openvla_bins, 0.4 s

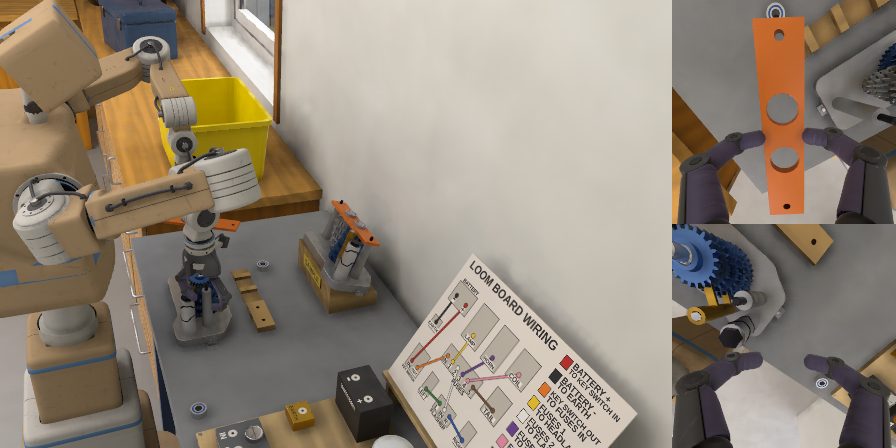R -283 175 1369, -5 85 52, 85 31 -42, 42, tips 0 -30 130, 0 29 130. L -362 -2 1678, 6 87 50, -14 50 -85, 37, tips 0 27 130, 0 -27 130. Base. Camera 1865, 7 -86 -51

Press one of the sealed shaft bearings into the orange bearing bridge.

133 190 81 131 103 114 84 128 129 128 128 128 128 137 135 82 124 176 158 46 128 128 128 128 128 128 128 128 128
